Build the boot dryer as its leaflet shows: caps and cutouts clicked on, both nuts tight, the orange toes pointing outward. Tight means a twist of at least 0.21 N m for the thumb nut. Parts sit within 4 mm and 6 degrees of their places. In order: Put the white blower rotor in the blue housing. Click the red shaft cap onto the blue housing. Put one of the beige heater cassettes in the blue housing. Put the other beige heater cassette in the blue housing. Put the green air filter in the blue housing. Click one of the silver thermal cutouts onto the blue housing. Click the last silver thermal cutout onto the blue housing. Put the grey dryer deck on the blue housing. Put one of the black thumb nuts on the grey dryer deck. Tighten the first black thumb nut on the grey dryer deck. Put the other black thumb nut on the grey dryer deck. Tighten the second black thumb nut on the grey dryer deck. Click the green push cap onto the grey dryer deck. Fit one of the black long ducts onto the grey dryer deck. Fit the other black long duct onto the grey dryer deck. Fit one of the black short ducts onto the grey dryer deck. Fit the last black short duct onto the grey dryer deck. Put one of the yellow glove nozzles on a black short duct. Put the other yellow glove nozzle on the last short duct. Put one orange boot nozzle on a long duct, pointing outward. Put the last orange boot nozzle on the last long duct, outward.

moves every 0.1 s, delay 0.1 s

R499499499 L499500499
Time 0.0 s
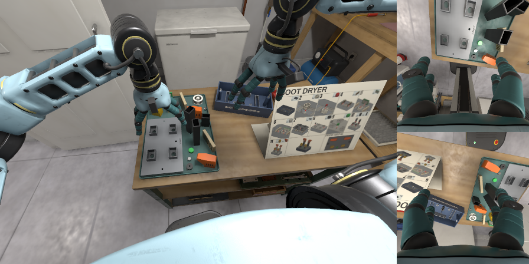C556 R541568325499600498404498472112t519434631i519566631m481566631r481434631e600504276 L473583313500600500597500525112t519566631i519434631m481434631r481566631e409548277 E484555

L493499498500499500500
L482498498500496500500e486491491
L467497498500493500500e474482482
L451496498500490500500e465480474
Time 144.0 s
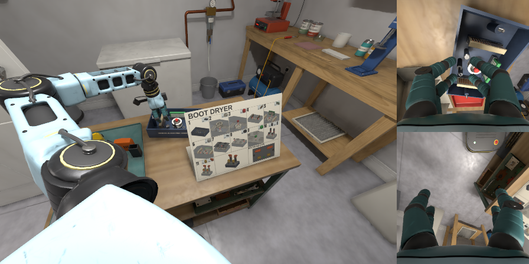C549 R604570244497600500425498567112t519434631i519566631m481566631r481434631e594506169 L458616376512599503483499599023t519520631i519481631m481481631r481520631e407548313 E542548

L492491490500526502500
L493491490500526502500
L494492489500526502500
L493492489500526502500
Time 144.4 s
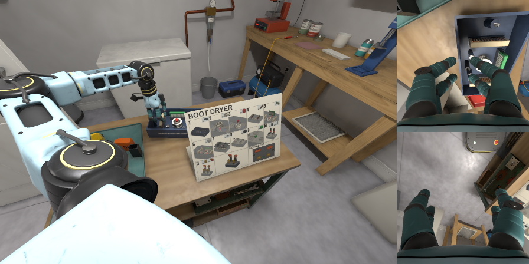C549 R604570244497600500425498567112t519434631i519566631m481566631r481434631e594506169 L456613373511599500512498599023t519520631i519481631m481481631r481520631e406547311 E542548

L493492489500526502500
L493491489501526502500
L493491489501526502500e495500493
L492490489501526502500
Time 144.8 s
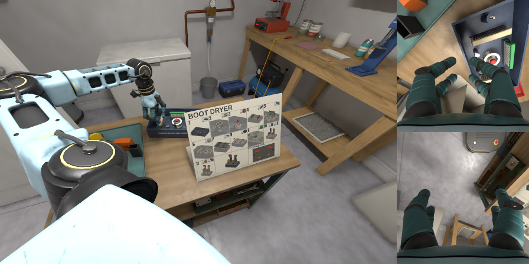C549 R604570244497600500425498567112t519434631i519566631m481566631r481434631e594506169 L454611370509600498539499592023t519520631i519481631m481481631r481520631e404546310 E542548

L492490488501526502500
L492491488501526502500
L492492489501526502500
L493492489501526501500
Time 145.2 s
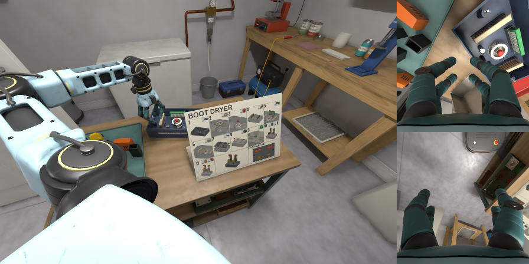C549 R604570244497600500425498567112t519434631i519566631m481566631r481434631e594506169 L451608367506600497563498577023t519520631i519481631m481481631r481520631e403545307 E542548

L493491489501526501500
L493491489501525501500
L492491489501526501500
L492491489501526501500
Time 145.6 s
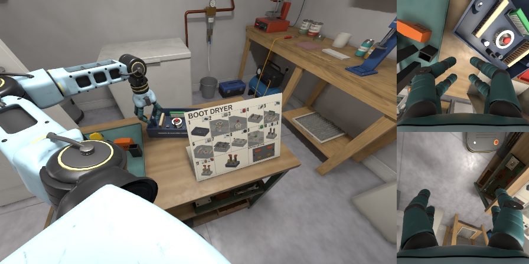C549 R604570244497600500425498567112t519434631i519566631m481566631r481434631e594506169 L449606363504600497583499556023t519520631i519481631m481481631r481520631e401544304 E542548

L493491488502526501500e494499489
L493492488502526501500
L493492488502525501500
L493494490501521501500
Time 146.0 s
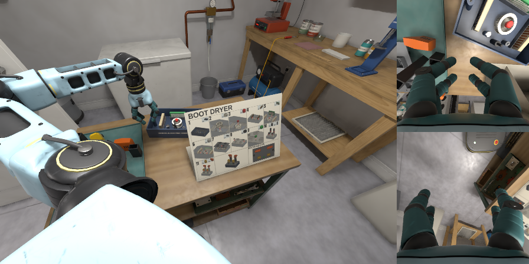C549 R604571244497600500425498567112t519434631i519566631m481566631r481434631e594506169 L446604360502600499595499531023t519520631i519481631m481481631r481520631e399543300 E542548

L495494492501516500500
L497496495
hold
hold
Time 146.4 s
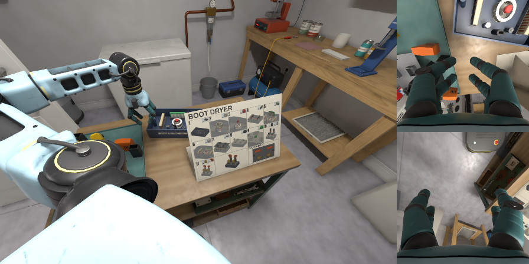C549 R604571244497600500425498567112t519434631i519566631m481566631r481434631e595506169 L444602358501600500599499512023t519520631i519481631m481481631r481520631e398543297 E542548

hold
hold
B497500500
B489501500
B477502500
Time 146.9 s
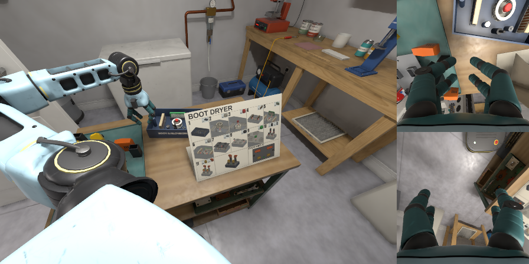C549 R604571244497600500425498567112t519434631i519566631m481566631r481434631e594506169 L444602357501600500599499511023t519520631i519481631m481481631r481520631e397543297 E542548

B464503500
B453504500
B444505500
B438506500
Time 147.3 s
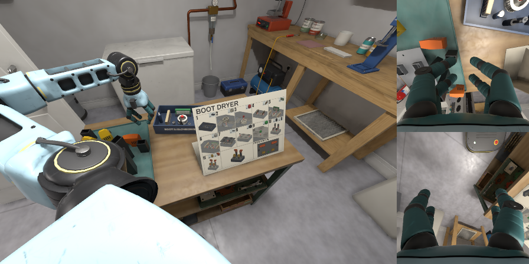C549 R604571244497600500425498566112t519434631i519566631m481566631r481434631e593507167 L443602357501600500599499511023t519520631i519481631m481481631r481520631e396542295 E542548

B433506500
B432506500
B433506500
B437506501
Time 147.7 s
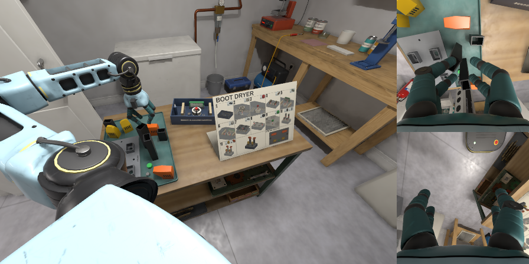C549 R604571244497600500425498567112t519434631i519566631m481566631r481434631e594507169 L444602357501600500599499511023t519520631i519481631m481481631r481520631e398543297 E542548

B443505501
B451504500
B461503500
B473503500
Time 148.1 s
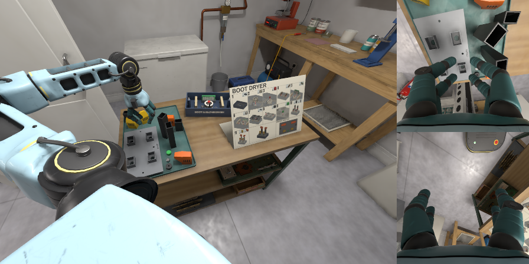C548 R605571245498600500425498567112t519434631i519566631m481566631r481434631e596507170 L445602358502600500599498511023t519520631i519481631m481481631r481520631e399543298 E542548

B486501500
hold
hold
hold
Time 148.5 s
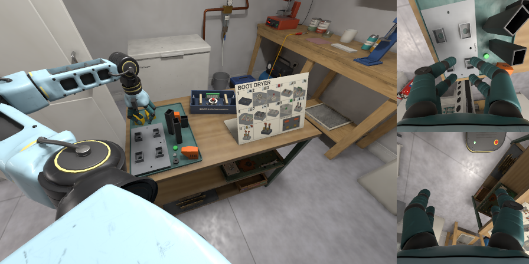C548 R605571245498600500425498567112t519434631i519566631m481566631r481434631e596507170 L445602358502600500599498511023t519520631i519481631m481481631r481520631e399543298 E542548

hold
hold
hold
hold
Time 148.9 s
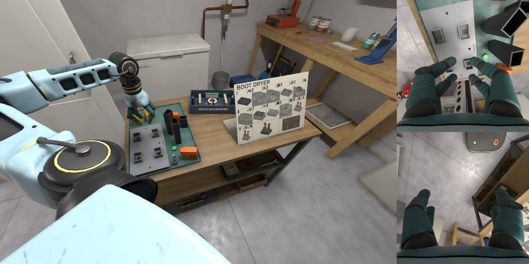C549 R604571244497600500425498567112t519434631i519566631m481566631r481434631e594506169 L444602357501600500599499511023t519520631i519481631m481481631r481520631e397543297 E542548

hold
L501500498500504500500t500499500
L501500495500508500500
L502500493499515500500
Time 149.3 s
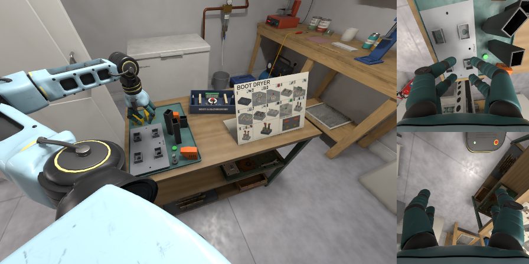C549 R604571244497600500425498567112t519434631i519566631m481566631r481434631e594506169 L444602357501600500599499510023t519520631i519481631m481481631r481520631e398543297 E542548

L503501491498519501500
L505501491498523501500
L506501491498524501500
L506501490498525501500
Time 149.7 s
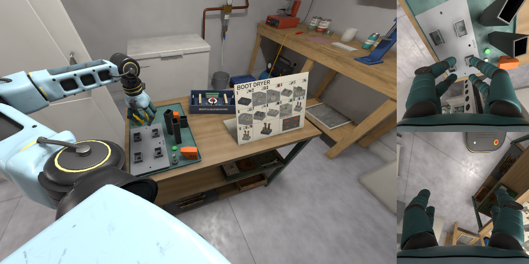C549 R604571244497600500425498567112t519434631i519566631m481566631r481434631e595507169 L445603356500600498600499492022t519519631i519481631m481481631r481520631e398543297 E542548

L506501489498525501500
L505501489498526501500
L505501490498525501500
L506502491498525501500
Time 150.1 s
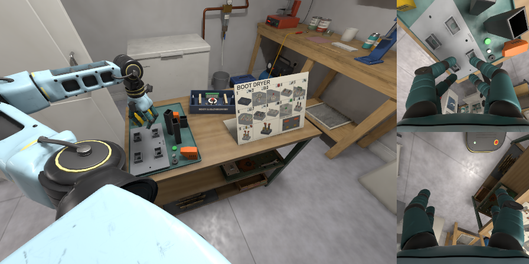C549 R604571244497600500425498567112t519434631i519566631m481566631r481434631e595506169 L447603353498600496594500465022t519519631i519481631m481481631r481520631e398542297 E542548

L507503491498525501500e502504505
L508504492497525502500
L508504492497524502500
L508504492497524503500
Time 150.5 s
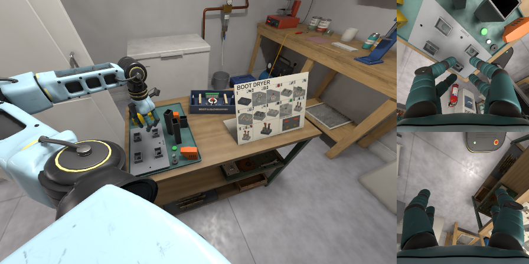C549 R604571244497600500425498567112t519434631i519566631m481566631r481434631e595506169 L449604350496600495581500441022t519519631i519481631m481481631r481520631e398543299 E542548

L508503492498524502500
L508504492498525502500
L508504492498525502500
L509506492498525503500
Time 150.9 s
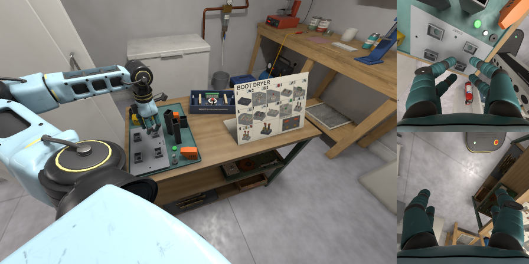C549 R604571244497600500425498567112t519434631i519566631m481566631r481434631e595507169 L451606348491599493563500422022t519519631i519481631m481481631r481520631e399544301 E542548

L509506492498525504500
L509508493498524505500
L509508494498524505500
L510509494499524505500
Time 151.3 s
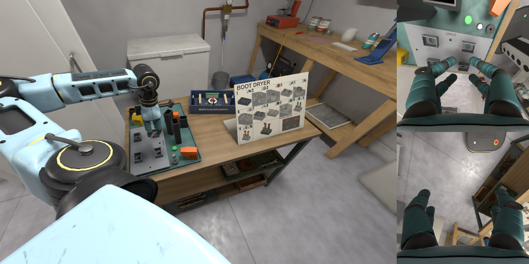C549 R604571244497600500425498567112t519434631i519566631m481566631r481434631e595507169 L453608346486599494539500408022t519519631i519481631m481481631r481520631e401544304 E542548

L510509494499524505500
L509509494499524505500
L509509494499524505500
L508510494499524505500
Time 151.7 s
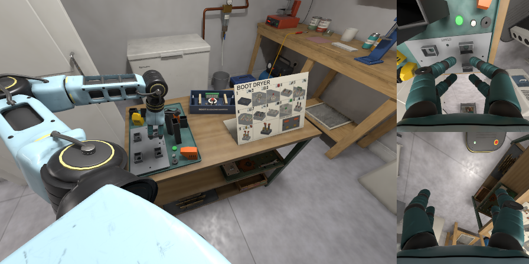C549 R604571244497600500425498567112t519434631i519566631m481566631r481434631e594507169 L456611345479598497514501401022t519519631i519481631m481481631r481520631e403545308 E542548

L509511494499524506500
L510512494500525506500
L512514494501525506500
L513515495502525506500
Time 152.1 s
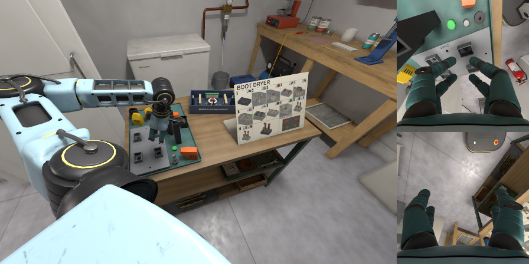C549 R604571244497600500425498567112t519434631i519566631m481566631r481434631e594507169 L459614344473596503488500401022t519519631i519481631m481481631r481520631e406547311 E542548

L515516495502524507500
L515516495503524507500
L515518496503523507500
L513523496503520506500
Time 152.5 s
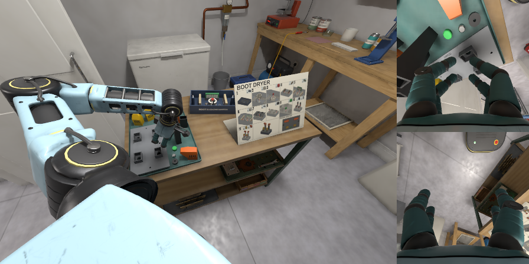C549 R604571244497600500425498567112t519434631i519566631m481566631r481434631e594507169 L463619343468594513462500407022t519519631i519481631m481481631r481520631e409550316 E542548

L511529497503517505500
L507529498502513504500
L504525499
L501516499501505501500
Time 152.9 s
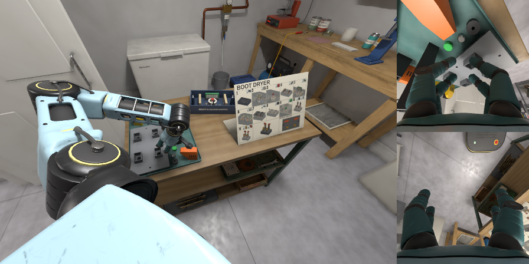C549 R604571244497600500425498567112t519434631i519566631m481566631r481434631e594507169 L467627342465591522445499417022t519519631i519481631m481481631r481520631e414555321 E542548

hold
hold
hold
hold
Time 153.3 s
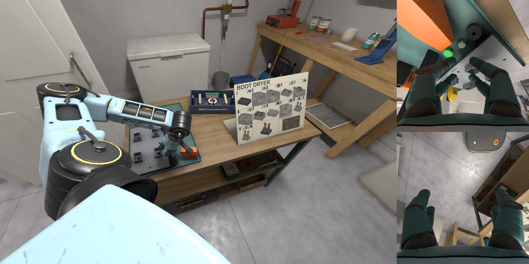C549 R604571244497600500425498567112t519434631i519566631m481566631r481434631e594507169 L467631342465591524441499419022t519519631i519481631m481481631r481520631e415556321 E542548

hold
hold
hold
L499500500
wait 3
L500502500500499500500
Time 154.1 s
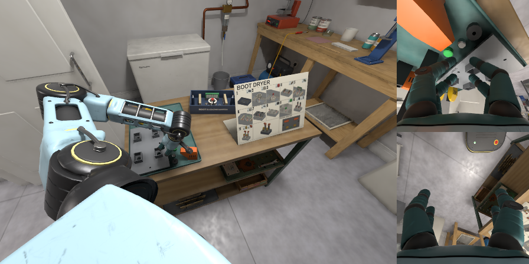C549 R604571244497600500425498567112t519434631i519566631m481566631r481434631e594507169 L467631343466591524441499419022t519519631i519481631m481481631r481520631e415556321 E542548

L500505500500498500500
L500510501
L500513501499497499500
L500515501
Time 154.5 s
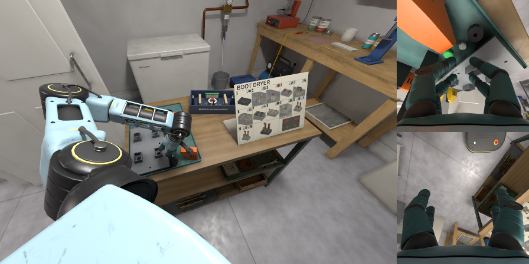C549 R604571244497600500425498567112t519434631i519566631m481566631r481434631e594507169 L467633343465591523442499418022t519519631i519481631m481481631r481520631e415557322 E542548

L500516500
L500514500
L499510500
L499506500
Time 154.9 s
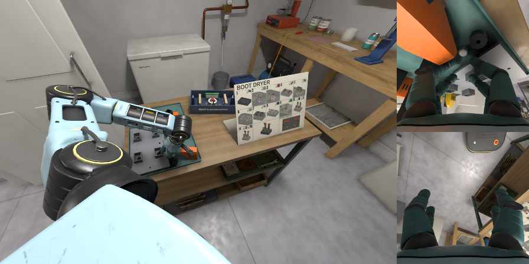C549 R604571244497600500425498567112t519434631i519566631m481566631r481434631e594507169 L467638343465591522444498417022t519519631i519481631m481481631r481520631e417559323 E542548

hold
L500501499
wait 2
L500502498
L501504498
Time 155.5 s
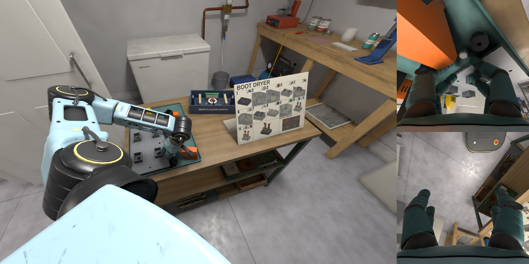C549 R604571244497600500425498567112t519434631i519566631m481566631r481434631e594507169 L467640344465591522444499417022t519519631i519481631m481481631r481520631e417559323 E542548

L501507498
L500508498
L500508499
L499506499
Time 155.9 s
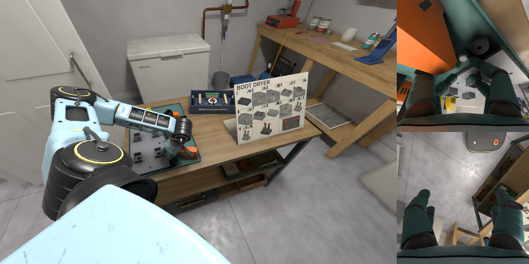C549 R604571244497600500425498567112t519434631i519566631m481566631r481434631e594507169 L468641343465591522444499417022t519519631i519481631m481481631r481520631e418560323 E542548

L500504499
hold
L500502499r500500501
hold
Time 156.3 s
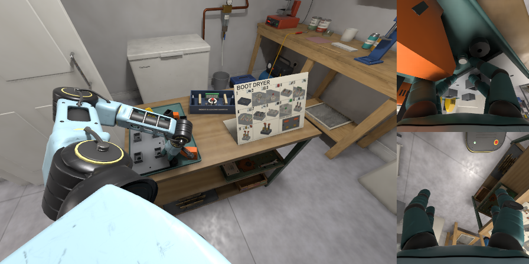C549 R604571244497600500425498567112t519434631i519566631m481566631r481434631e594507169 L468643343465591522444498417022t519519631i519481631m481481631r481519630e418561324 E542548

hold
L500502499501500500500
L500503499502500501500
hold
Lr500501501
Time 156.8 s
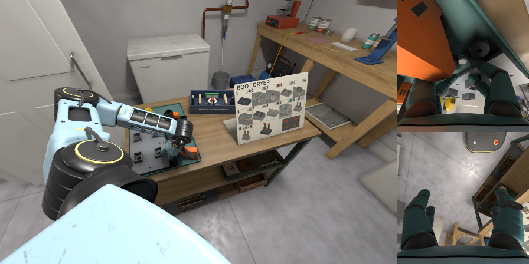C549 R604571244497600500425498567112t519434631i519566631m481566631r481434631e594507169 L468643343464590523444499417022t519519631i519481631m481481631r481519631e418561324 E542548

L500502500
Lr500501502
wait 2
Lt500495500i500505500m500505500r500495500
L500503500
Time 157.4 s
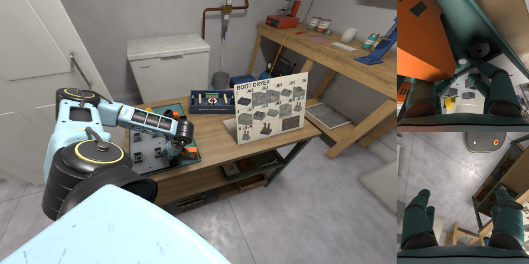C549 R604571244497600500425498567112t519434631i519566631m481566631r481434631e594507169 L468642343463590524444499417022t519519631i519481631m481481631r481518631e419562324 E542548

Lm500505500
Lt500497499i500503499m500503499r500495499
Lt500495498i500508497m500507497r500490497
Lt500493496i500511495m500510495r500487495
Lt500493497r500489496
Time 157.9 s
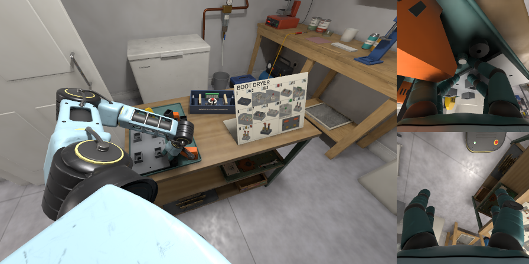C548 R604571244497600500425498567112t519434631i519566631m481566631r481434631e594507170 L468643343463590523444499417014t519514631i519484631m481487630r481516631e419562325 E542548

Lt500492497i500512496m500506498r500495499
Li500510497r500496499
hold
hold
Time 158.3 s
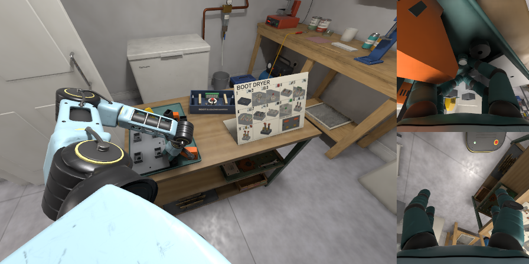C549 R604571244497600500425498567112t519434631i519566631m481566631r481434631e594507169 L468643343464590523444499417013t519514630i519485630m481494628r481507628e419562324 E542548

hold
L499498500
L499495500
L498492500
L498488499t500495498i500510496m500501499r500499499
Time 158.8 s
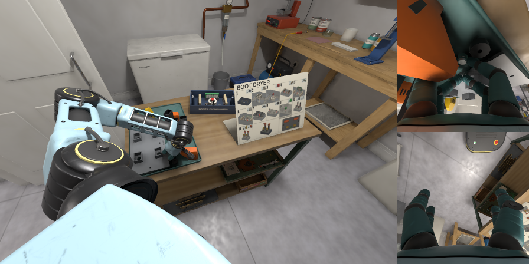C549 R604571244497600500425498567112t519434631i519566631m481566631r481434631e594507169 L468642343464590524444499417013t519513630i519484631m481493628r481507628e418561324 E542548

L497486499t500497500i500507498m500498501r500502501
L497485500t500498500i500506498m500497501r500503501
L497489500
L499493500i500505499
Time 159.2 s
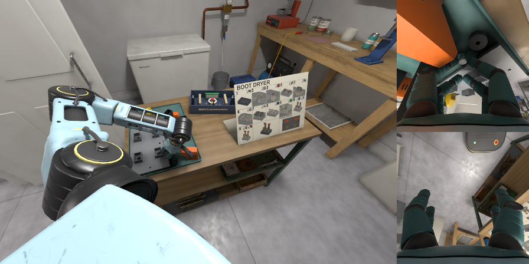C549 R604571244497600500425498567112t519434631i519566631m481566631r481434631e594507169 L467638343464590524444499417014t519515631i519484631m481492629r481508629e417559323 E542548

hold
hold
hold
L497493500
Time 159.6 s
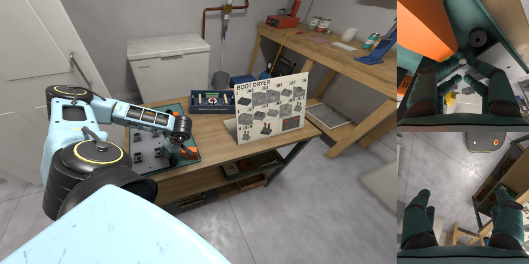C549 R604571244497600500425498567112t519434631i519566631m481566631r481434631e594507169 L467637343464590524444499417014t519515631i519484631m481491629r481509629e417559322 E542548

L494485500
L489475501
L485467501
L481462504500497501500
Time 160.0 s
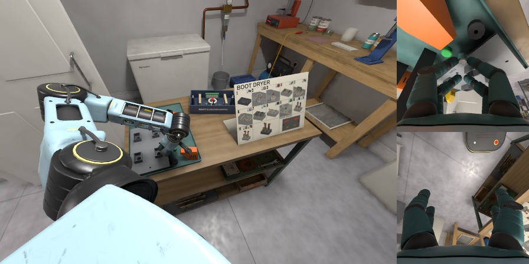C549 R604571244497600500425498567112t519434631i519566631m481566631r481434631e594507169 L465633344464590524444499417014t519515631i519484631m481491629r481509629e415557321 E542548

L480460506500495501500
L479460508500492501500e484486483
L478462509500491500500t500496498i500507497m500501500r500499500
L477462509500490500500t500495498i500508497m500502500r500498500
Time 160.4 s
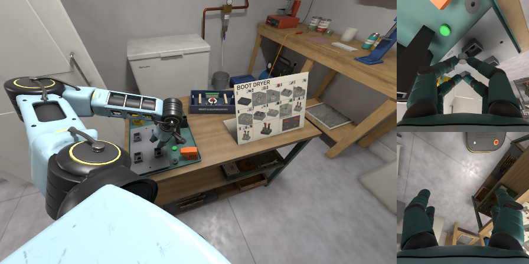C549 R604571244497600500425498567112t519434631i519566631m481566631r481434631e594506169 L459620346463590522448499415014t519515631i519484631m481491629r481509629e409550316 E542548

L477463509500490500500t500494498i500509496m500503499r500497499
L478465512499488501500t500493498i500511496m500504498r500495498
L480468516500486501500
L483474522500482501500i500510496m500502499r500498499
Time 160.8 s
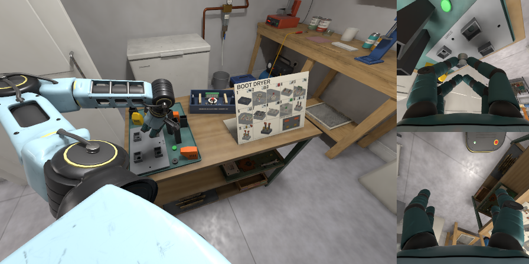C549 R604570244497600500425498567112t519434631i519566631m481566631r481434631e594506169 L452608349461590517458499409013t519514631i519485631m481493628r481507628e405545310 E542548

L485480526500480501500t500494498i500509497m500501500
L487483529500478501500i500508497r500499500
L488485530500477500500t500495498m500500501r500500501
L488485531501477500500
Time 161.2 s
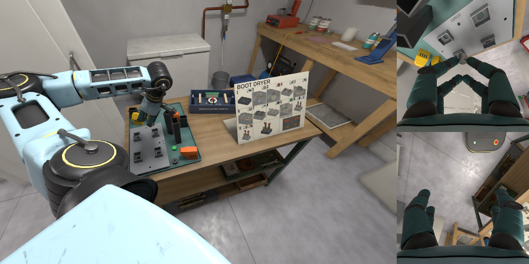C549 R604570244497600500425498567112t519434631i519566631m481566631r481434631e594506169 L447602357457590507479498402013t519514631i519485631m481493629r481507628e406546312 E542548

L488485529501478500500t500496499i500507498m500499500r500501500
L490487524501482501500i500506498m500499500r500501500
L493490518501486501500m500498500r500502500
L496494511t500497499i500505498
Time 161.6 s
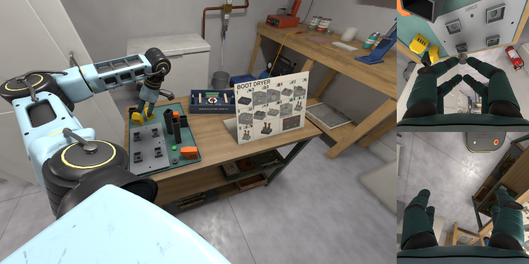C549 R604570244498600500425498567112t519434631i519566631m481566631r481434631e594506169 L444597366457590498502498400013t519514631i519485631m481492629r481508629e410549316 E542548

hold
hold
Lt500496499i500506498
L500499498500500500500
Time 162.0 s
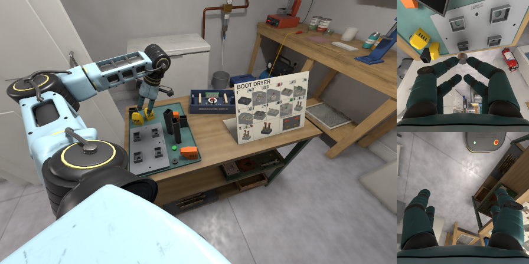C549 R604570244497600500425498567112t519434631i519566631m481566631r481434631e594506169 L443596368457590496507499400014t519514631i519485631m481490629r481509629e411550318 E542548

hold
hold
B505500500
B514499500
B524498500
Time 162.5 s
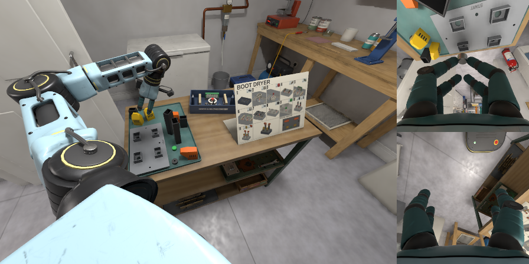C548 R605570244498600500425498567112t519434631i519566631m481566631r481434631e595506169 L443596368457590496507499400014t519514631i519485631m481490629r481509629e412550318 E542548

B533497500
B541496500
L502500501 B548495499
B554495499
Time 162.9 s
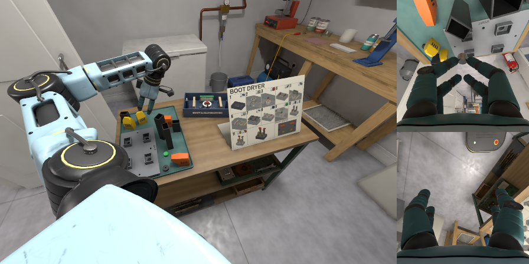C549 R604570244498600500425498567112t519434631i519566631m481566631r481434631e593506167 L443596368457590496507498400014t519514631i519485631m481490629r481509629e410550317 E542548

B558495499
B560495500
B561495500
B559495500
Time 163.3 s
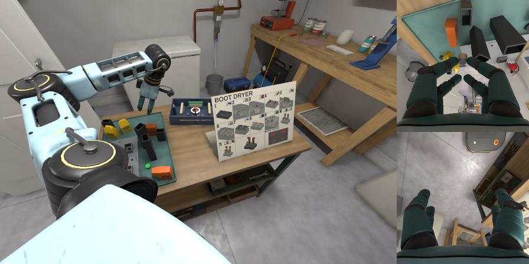C549 R604570244497600500425498567112t519434631i519566631m481566631r481434631e592506167 L443596368457590496507498400014t519514631i519485631m481490629r481509629e409550316 E542548

B556495499
B551495499
B545496500
B536497500
